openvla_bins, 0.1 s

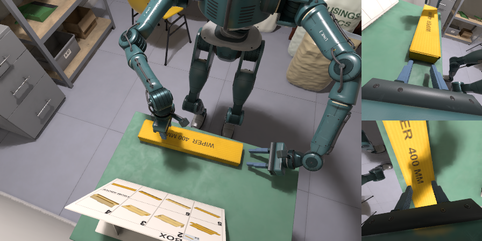R -57 39 893, 2 51 86, -29 83 -48, 49. L 273 144 876, -79 6 61, 29 -84 45, 44. Base. Camera 871, -4 -49 -87

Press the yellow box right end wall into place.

115 125 131 128 128 128 102 127 128 129 128 128 128 103 128 128 128
